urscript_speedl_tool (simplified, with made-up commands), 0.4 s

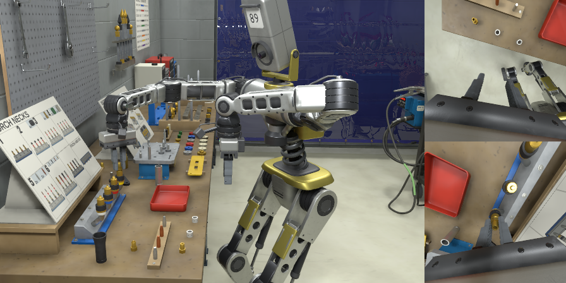R -307 484 1309, 0 100 -1, -81 0 -59, 15. L 48 436 1102, 0 100 0, -1 0 100, 47. Base. Camera 618, 0 29 96, 100 -1 0

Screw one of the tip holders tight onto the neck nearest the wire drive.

right: speedl(in_tool([0.000, 0.001, 0.001, 0.02, -0.01, 2.01]), a=5)
right: rq_move(254)
left: speedl(in_tool([0.000, 0.000, 0.000, 0.00, 0.00, 0.00]), a=5)
left: rq_move(145)
set_base([0.000, 0.000, 0.000])
